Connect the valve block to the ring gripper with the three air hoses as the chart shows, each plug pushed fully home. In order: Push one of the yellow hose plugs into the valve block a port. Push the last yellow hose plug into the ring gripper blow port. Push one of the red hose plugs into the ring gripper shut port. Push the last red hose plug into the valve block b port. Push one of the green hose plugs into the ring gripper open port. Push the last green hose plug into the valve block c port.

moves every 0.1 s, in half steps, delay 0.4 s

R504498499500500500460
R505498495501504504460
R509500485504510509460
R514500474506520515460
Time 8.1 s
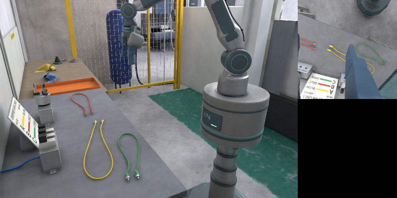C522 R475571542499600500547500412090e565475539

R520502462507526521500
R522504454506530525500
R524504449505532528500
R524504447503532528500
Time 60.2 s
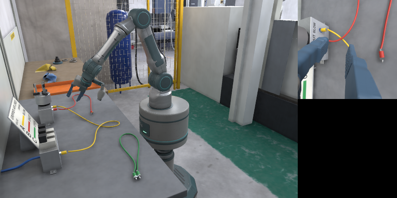C522 R389630566450582527586548514042e486517584

R537518518501484463500
R537522516499484461500
R532526515497484462500
R530530513497486462500
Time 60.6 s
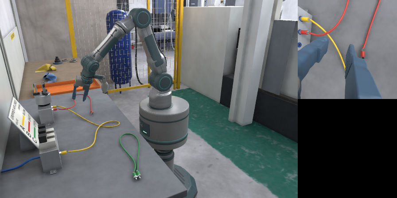C522 R397632570469592525593524528042e486517586

R525532510495486462500
R522532507494486460500
R516530506492488461500
R513526503493490463500
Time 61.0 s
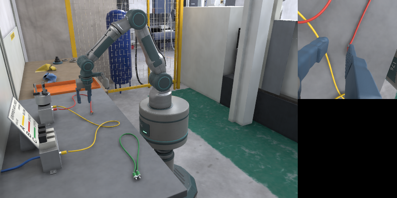C522 R404638573492597521592499538042e481518587

R509520502495492470500
R506512501495494481500
R504504501
hold
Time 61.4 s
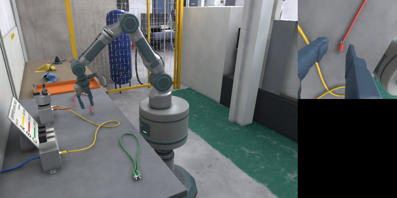C522 R407644574517597517585477547042e470523586

R504498499500500500500
hold
R502500500500500500478
R500512500502502500500
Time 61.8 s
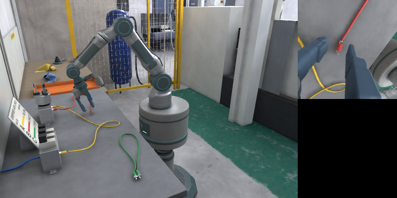C522 R408647575528595516580468551042e462528585

R500524500
R502534500502502500500
R504532501
R504528501
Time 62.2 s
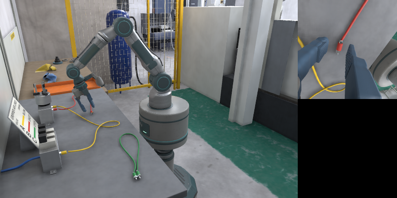C522 R408647575528595516580468551037e462528585

R502520501
R502514501
R502510501500500500481
hold
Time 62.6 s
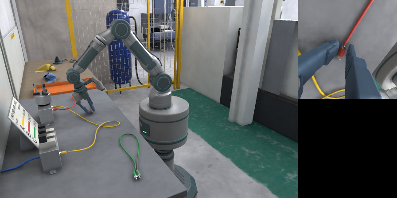C522 R408654575529594516580467549020e459531584

R505508503
hold
hold
hold
